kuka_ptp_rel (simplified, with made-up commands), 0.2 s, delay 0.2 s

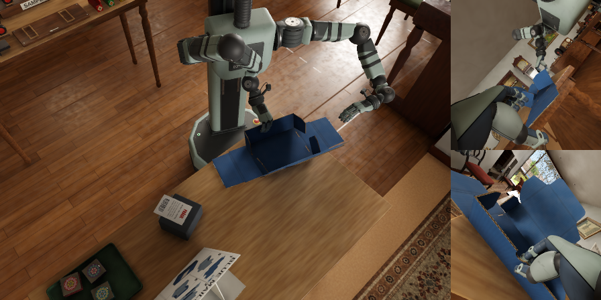R joints 132 -14 63 136 72 30 49, 376 20 831, 21 4 -98, 96 19 21, 0, tips 13 31 104, 17 41 105, 2 40 105, -11 40 102. L joints 95 82 43 77 -35 -78 -94, 404 373 811, 15 -66 -73, -16 71 -68, 63, tips 13 -1 105, 18 -76 105, 3 -78 105, -10 -78 102. Torso joints 606. Base. Camera 1161 -399 2017, -52 16 -84, 28 96 1

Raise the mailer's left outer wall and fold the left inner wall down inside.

R: SET_thumb({thumb_x -1.3, thumb_y 0.8, thumb_z -0.4})
L: PTP_REL {A1 -15.33, A2 -1.46, A3 15.46, A4 -2.66, A5 -2.12, A6 -1.80, A7 1.61}
L: GRIP(58.0)
L: SET_thumb({thumb_x -0.1, thumb_y 6.5, thumb_z 0.0})
L: SET_index({index_x 0.0, index_y -6.0, index_z 0.2})
L: SET_middle({middle_x 0.0, middle_y 0.5, middle_z 0.0})
